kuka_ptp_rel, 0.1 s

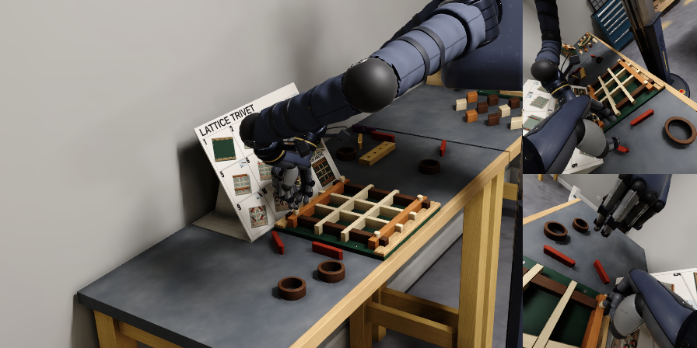R joints 46 2 -80 75 39 -48 11, 456 174 66, 0 1 -100, 46 89 1, 0, tips 21 44 80, 17 47 124, 6 43 74, -10 41 66, -23 39 60. L joints 73 66 -101 92 122 -65 -101, 413 308 142, 0 0 -100, 37 93 0, 23, tips 15 -28 124, 24 -66 126, 6 -66 126, -10 -40 66, -21 -39 59. Torso joints 885. Base. Camera -2 1783 866, 29 -87 -39, -95 -29 -6

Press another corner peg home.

R: PTP_REL {A1 0.22, A2 -0.07, A3 -0.49, A4 -0.35, A5 0.19, A6 0.45, A7 0.22}
L: PTP_REL {A1 -0.02, A2 -0.03, A3 0.00, A4 -0.07, A5 0.02, A6 0.00, A7 -0.04}
L: GRIP(23.7)
